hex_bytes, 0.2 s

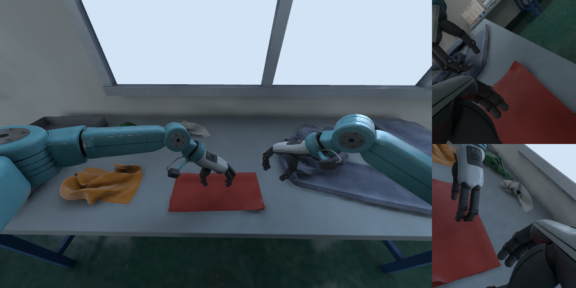R 192 373 303, -13 98 -12, -64 0 77, 42, tips 15 19 124, 21 75 125, 4 75 125. L 2 425 297, 2 100 0, -100 2 -3, 62, tips 15 -8 125, 21 -86 125, 4 -85 125. Base. Head 0 40. Camera 467, 0 64 77, 100 0 0

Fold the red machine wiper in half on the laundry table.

8008008008008008009148008008008008008008008008008107FD87A800800800596800800800800800800800800800800800800800800
